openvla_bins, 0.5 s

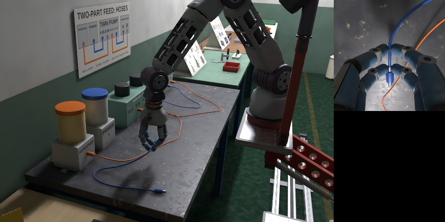R -51 122 1153, -4 92 40, -95 -15 26, 1, tips 18 -8 148, 18 10 148, -18 10 147, -18 -10 147. Base. Camera 654, 4 -92 -39

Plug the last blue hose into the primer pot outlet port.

123 120 149 132 62 101 0 128 128 128 128 128 128 128 128 128 128 128 128 128 128 128
